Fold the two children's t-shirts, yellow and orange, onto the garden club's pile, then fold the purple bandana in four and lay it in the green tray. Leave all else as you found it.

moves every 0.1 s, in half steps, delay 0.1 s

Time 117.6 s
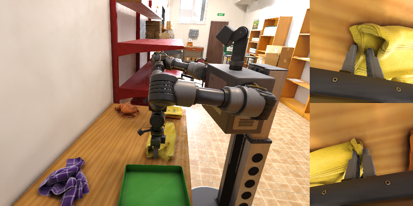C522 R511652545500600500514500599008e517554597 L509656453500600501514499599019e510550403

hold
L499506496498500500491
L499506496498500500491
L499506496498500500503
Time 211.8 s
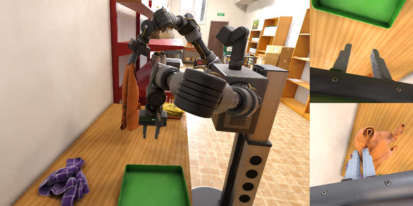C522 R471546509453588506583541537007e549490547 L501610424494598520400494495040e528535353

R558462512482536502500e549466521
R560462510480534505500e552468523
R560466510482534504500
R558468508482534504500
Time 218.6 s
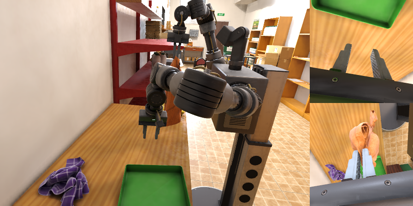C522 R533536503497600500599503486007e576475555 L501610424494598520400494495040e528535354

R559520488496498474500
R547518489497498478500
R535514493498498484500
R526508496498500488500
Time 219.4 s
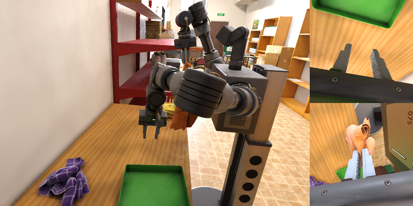C522 R546541500517599498598483487007e568479560 L501610424494598520400494495040e528535354

hold
hold
hold
hold
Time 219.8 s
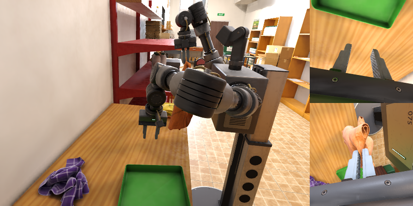C522 R546541500517599498598483487007e568479560 L501610424494598520400494495040e528535354

hold
hold
hold
hold
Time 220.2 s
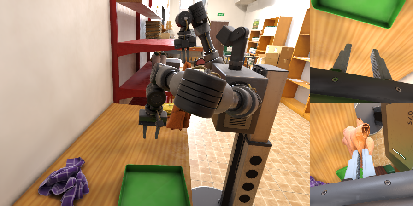C522 R546541500517599498598483487007e568479560 L501610424494598520400494495040e528535354

hold
R496506501
R492516501
R482528502
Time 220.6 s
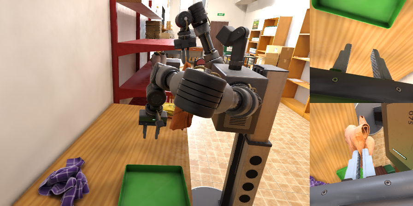C522 R546542500517599498598483487007e567479560 L501610424494598520400494495040e528535354

R474538504
R464548505e463520507
R460554504e460524506
R454558506e458526504
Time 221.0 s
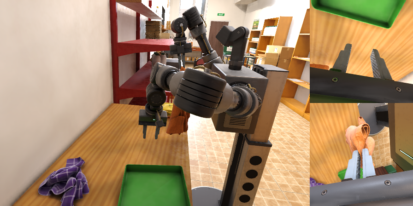C522 R540550501517599498598483487007e561483561 L501610424494598520400494495040e528535354

R450558507498500502500
R445560510501500506500
R443560510501500508500
R441558508501500508500
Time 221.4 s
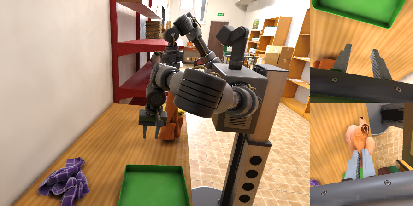C522 R530562502515599498598485487007e553488562 L501610424494598520400494495040e528535353

R440556506499500510500
R440554506501500510500
R439554509502500512500
R437554509502500512500
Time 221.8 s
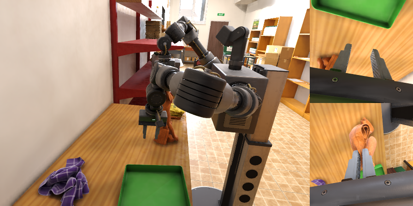C522 R519573503509600499599490487007e546494560 L501610424494598520400494495040e528535353

R434554507502500514500e474524489
R436554507502500514500e476524487
R438554507502500514500
R438554507500500514500
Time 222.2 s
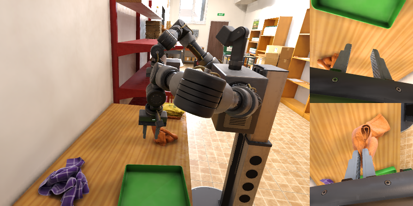C522 R506584505501600500599499487007e540499558 L501610424494598520400494495040e528535354

R439552509500500514500
R441552508502500514500
R441552508502500514500
R442552506502500512500
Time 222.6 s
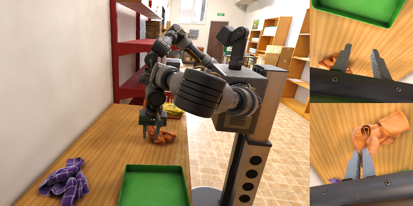C522 R494594506493600501599507487007e534506556 L501610424494598520400494495040e528535354

R442554506502500512500
R442554506501500510500e475534483
R442554506501500510500
R440556506501500510500
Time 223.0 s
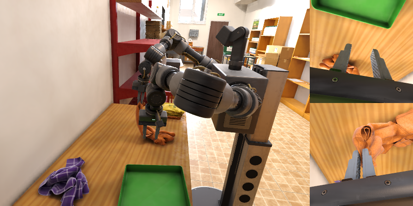C522 R482605508486599502598514487007e529513553 L501610424494598520400494495040e528535354

R443560508501500510500
R443560508499500510500
R440560506499500510500
R440558506501500510500
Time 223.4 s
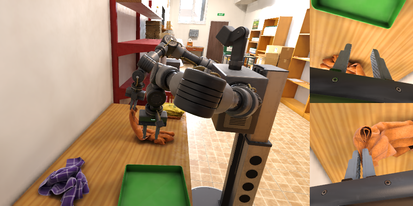C522 R471616509480598503597520487007e523522550 L501610424494598520400494495040e528535354

R440558504501500510500
R440556504502500512500
R438554505502500512500e478566487
R438554507501500510500e479576491
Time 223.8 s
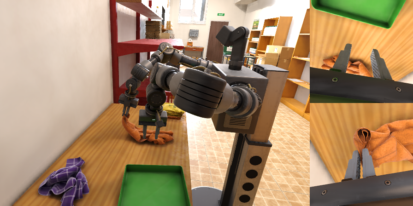C522 R459628510474596504596526487007e519533547 L501610424494598520400494495040e528535354

R439556509499500510500e480576489
R439558511501500510500
R441552510502500512500
R439550509502500512500e492570475
